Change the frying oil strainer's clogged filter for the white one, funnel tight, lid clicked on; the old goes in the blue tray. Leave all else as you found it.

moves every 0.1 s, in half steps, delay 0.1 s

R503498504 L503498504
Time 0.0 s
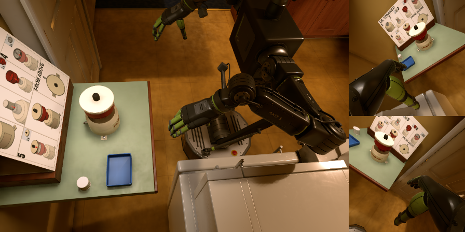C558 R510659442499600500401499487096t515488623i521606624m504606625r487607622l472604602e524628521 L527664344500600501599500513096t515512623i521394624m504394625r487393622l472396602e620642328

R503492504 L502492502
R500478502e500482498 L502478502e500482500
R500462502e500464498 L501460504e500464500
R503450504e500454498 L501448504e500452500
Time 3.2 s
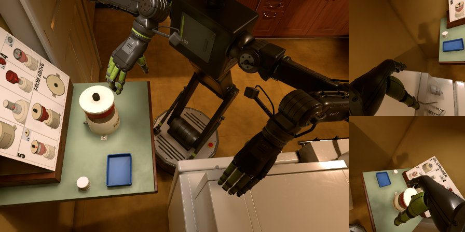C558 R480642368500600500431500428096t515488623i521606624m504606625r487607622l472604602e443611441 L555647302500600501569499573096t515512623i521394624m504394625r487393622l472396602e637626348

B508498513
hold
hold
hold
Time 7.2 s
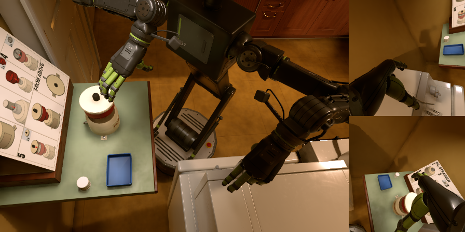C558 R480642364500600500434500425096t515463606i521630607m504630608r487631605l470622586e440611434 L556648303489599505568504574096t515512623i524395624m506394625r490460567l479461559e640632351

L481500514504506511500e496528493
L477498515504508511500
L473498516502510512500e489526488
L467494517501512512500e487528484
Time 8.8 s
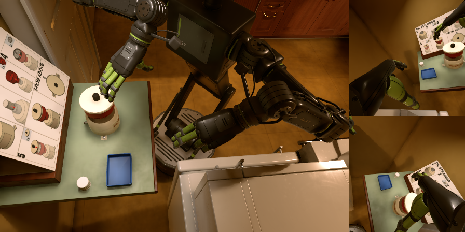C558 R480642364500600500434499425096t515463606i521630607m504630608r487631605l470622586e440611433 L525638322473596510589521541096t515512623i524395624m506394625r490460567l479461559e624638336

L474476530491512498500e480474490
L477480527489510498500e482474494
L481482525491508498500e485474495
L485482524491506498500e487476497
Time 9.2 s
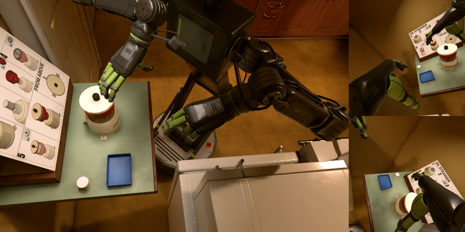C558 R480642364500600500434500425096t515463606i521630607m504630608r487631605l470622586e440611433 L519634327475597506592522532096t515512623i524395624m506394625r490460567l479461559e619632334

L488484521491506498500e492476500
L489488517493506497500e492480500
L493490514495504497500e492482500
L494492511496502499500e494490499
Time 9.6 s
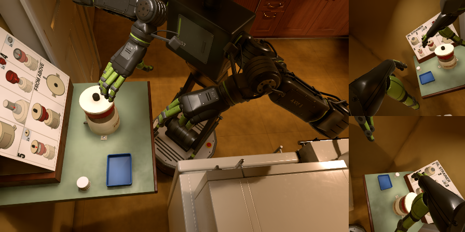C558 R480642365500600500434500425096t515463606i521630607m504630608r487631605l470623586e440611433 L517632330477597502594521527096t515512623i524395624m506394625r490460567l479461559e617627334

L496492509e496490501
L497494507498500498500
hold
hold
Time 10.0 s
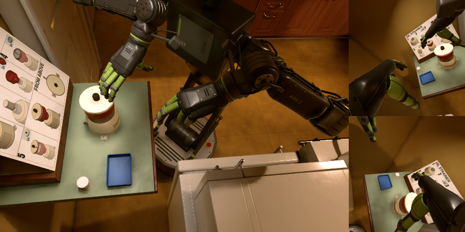C558 R480642364500600500434499425096t515463606i521630607m504630608r487631605l470622586e440611433 L516631331478598500594521526096t515512623i524395624m506394625r490460567l479461559e616625334

hold
hold
L501496506
L500496508
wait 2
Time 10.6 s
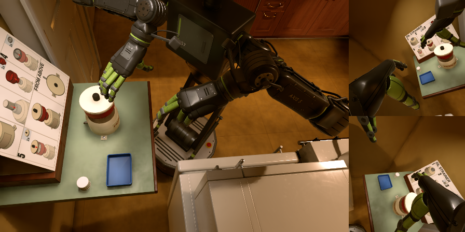C558 R480642365500600500434500425096t515463606i521630607m504630608r487631605l470622586e440611433 L516631332478598500594521526096t515512623i524395624m506394625r490460567l479461559e616625334

hold
R491502514500510500500t500501501i500498501r500497502l500500499e500488510 L486502511500498500500t500490501i500514501m500511500
R481506528500522500500t500505504i500495503m500498501e499470525 L470506521500494498500t500488501i500515501m500512500
R467510546500536500500t500502502i500497502m500499501e498460537 L446514536501488496500t500487501i500513500m500512500
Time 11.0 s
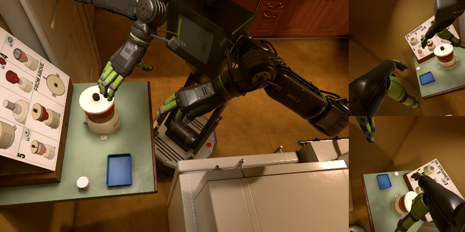C558 R478643366500600500430500429096t515464606i521629608m504630608r487629606l470622588e440610434 L514631333479598500594521527091t515507624i524403626m506400625r490460567l479461559e615624334

R455514560500548500500t500506505i500496503m500498502r500499501e499454545 L426518546501482494500t500488500i500511500m500512500
R444518575500560500500t500510507i500494504m500497502e503448554 L411524553500478492500t500487500i500510500m500512500
R436520585500568502500t500501500i500501500m501500500e508442560 L402528559500476492500t500489500i500505500m500511500
R433522588502572502500t500496497m500499501e515442560 L399530562501476494500t500495500i500504500m500505500
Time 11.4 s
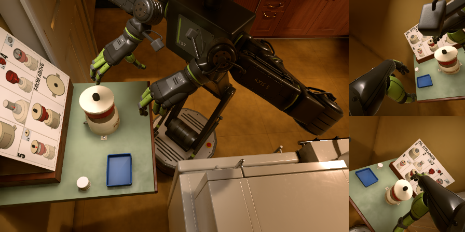C558 R466647382500600499406499467096t515473613i521623612m504627610r487628607l471621589e440597448 L495637344485599498590514542057t515489624i524418625m506417625r490460567l479461559e594614330

R435522587502574500500m500500501e518446557 L398528560501476494500t500501500i500501500m501500500
R435522587502574500500i500501499e522450555 L400528560503476493500t500495500i500505500m500502500r500500498l500500499
R435522587502574502500e515466550 L401530562503476493500t500498500i500501500m500502500r500500499l500499500
R435522587502574502500e497492544 L400530560503476493500t500495500i500503500m500504500
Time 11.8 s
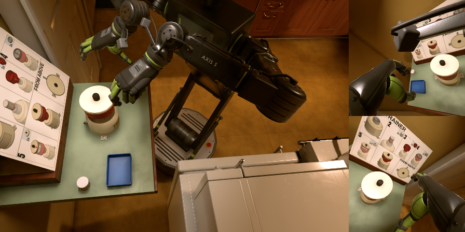C558 R452653400500600499402500521096t515466609i521627610m504627611r487628607l471621589e443587461 L474644356491600497581509558051t515486624i524421626m506419625r490460565l479461559e565606334

R435524587502574502500e480512541 L400530560503476493500t500501500i500498500m500501500l500500501
R434524585502572502500e474520542 L402532559505476493500
R436524583502570502500e473522547 L408536556505478493500i500498500m500499500
R446518573500562502500e477522544 L427542544503482495500
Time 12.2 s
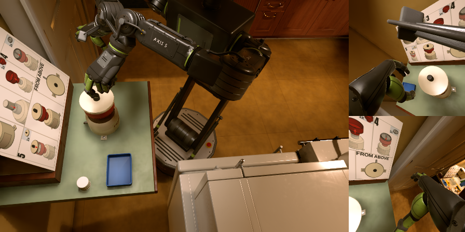C558 R439658416500600500423500564096t515466609i521627610m504627611r487628607l471621589e440589468 L455650367497600499571503570051t515486624i524420626m506420625r490460566l478461560e544604344

R458514562500552502500e481520537 L451548531502488498500
R472510543502538500500 L475558518500492500500
R485504526502524500500 L489558508
R494502511500512502500 L498550502
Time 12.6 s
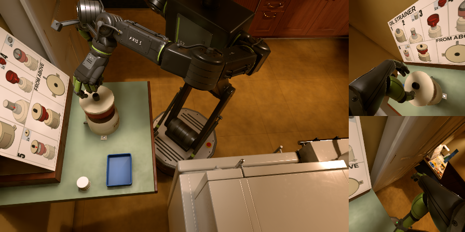C558 R430661429501600500451501587096t515466609i521627610m504627611r487628607l471621589e435594478 L445664374500600500565500576052t515487624i524420626m506420625r490460566l478461560e528611353

L502534500
L502518500500500500500
L502506502
hold
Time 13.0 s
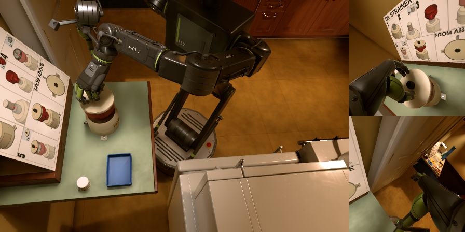C558 R429661429500600500453500588096t515466609i521627610m504627611r487628607l471621589e435595478 L444669374500600500565500576052t515487624i524420626m506420625r490460566l478461560e527613353

hold
hold
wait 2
R504496499
R506494501 L505496497
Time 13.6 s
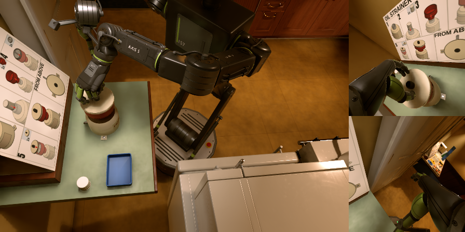C558 R429661429500600500453500588096t515466609i521627610m504627611r487628607l471621589e435594478 L444669374500600500565500576052t515487624i524420626m506420625r490460566l478461560e527613353

L507496496
hold
hold
hold
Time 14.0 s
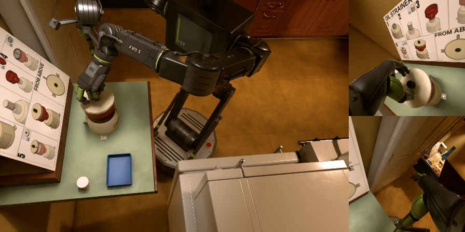C558 R430661429500600500453500588096t515466609i521627610m504627611r487628607l471621589e435594478 L445669373500600500565500576052t515487624i524420626m506420625r490460566l478461560e528613352

R502498500500514500500 L509506502t500491500i500509500m500509500
R504498499500530500500 L513514503t500488500i500512500m500512500
R504498499502546500500 L513516501t500488500i500512500m500512500
R504498499502556500500 L511510502502498500500t500489500i500513500m500513500
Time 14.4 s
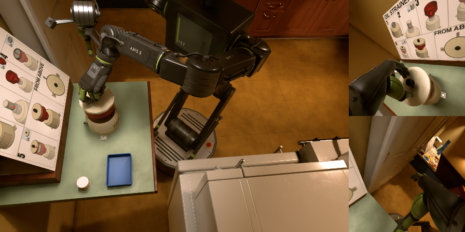C558 R430661429500600500467500594096t515466609i521627610m504627611r487628607l471621589e435594477 L446671374500600500565500576034t515478625i524429626m506429626r490460566l478461560e528614352

R502500500500558500500e501500484 Lt500490500i500512500m500512500
R502498502500560502500 L504500501500500500500t500490500i500506500m500506500
R504496501500560502500 Lt500499500i499500499m500500499
R504498501500560500500 Lt501492497i498507497m500505497l501500499
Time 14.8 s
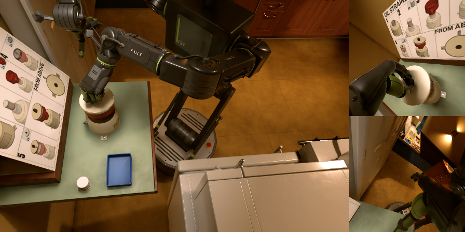C558 R430661429500600500516500599096t515466609i521627610m504627611r487628607l471621589e435595473 L447672374500600500564500576018t515470625i525436626m506438626r490460566l478461560e528614351

R504498501500560500500 Lt502484494i498513496m500510496r500500497l501500497
R502500500500560500500e486520509 Lt502479492i498517495m499513495
R502498500500560500500e477534519 Lt502479492r500500497
R504498501500560500500e477538525 L505496503t502478492i497515495r500500497l501500497
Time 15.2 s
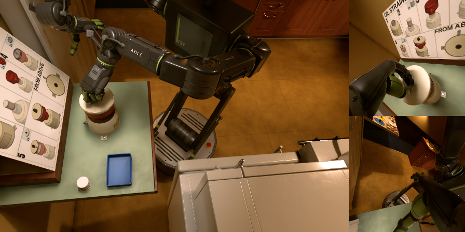C558 R429661428501600500558500581096t515466609i521627610m504627611r487628607l471621589e432599476 L447672374500600500564500576015t515468624i525437626m506440625r490460563l479461557e528614351

R504498501500560502500e479538529 L505486503
R504498501498558502500e480538531 L505474503r500500497
R504498501500546500500e483534528 L505464503r500499497l500500498
R504498501500532500500 L508466500t502485495i497512496m501506497l500500498
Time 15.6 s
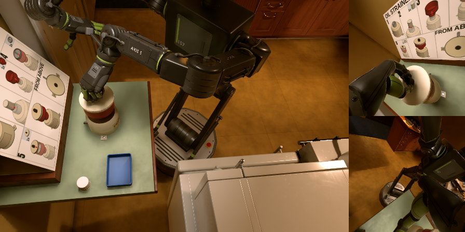C558 R430661429501600500586500552096t515466609i521627610m504627611r487628607l471621589e428606483 L447668374500600500565500576014t515468624i525437626m505441625r490460560l479461554e529612352

R504498499500518500500 L517470492r500499497l500499498
L528476486t502483494i497513496m500507497
L552486475t502480492i497514495m500508496r500499498l500499499e541486473
L575494466t503477492i497515495m500509496l500499499e561488459
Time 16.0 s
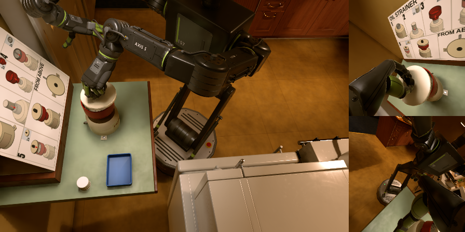C558 R429661428501600500590499544096t515466609i521627610m504627611r487628607l471621589e428607484 L453664371500600500565500576015t515469624i525437626m506441625r490459557l479460552e535609348

L595498457r499499499e579496447
L605504453r499498499l500499499e589500447
L599524455i496515495e588510451
L584546462
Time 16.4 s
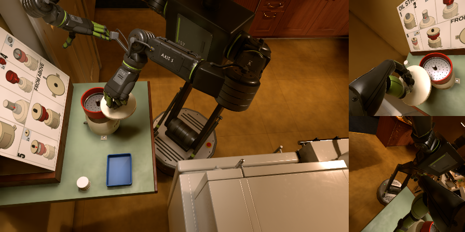C558 R430661428501600500590499545096t515466609i521627610m504627611r487628607l471621589e428607484 L473666362499600500565500576014t515468624i525437626m507441625r490457556l478459551e553609337

L550580477
L517606492
L502618500e477560488
L500616502e474560493
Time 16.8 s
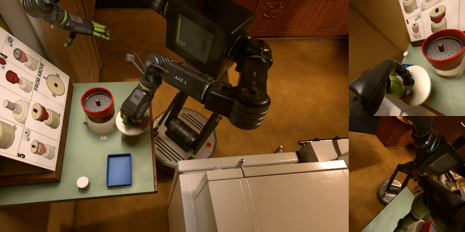C558 R430661428501600500590499545096t515466609i521627610m504627611r487628607l471621589e428608484 L479684359500600501565499576015t515468624i525437626m507441625r490457556l478458551e557617332

L502604502e476560495
L504588501e483552495
L504564499
L504540499
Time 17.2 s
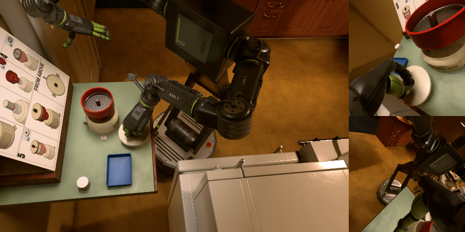C558 R430661428501600500589499545096t515466609i521627610m504627611r487628607l471621589e428607484 L479706359500600501565499576015t515468624i524437626m507441625r490457556l478458551e552630331

L502518500
L502504500
R502498502
hold
L504498501
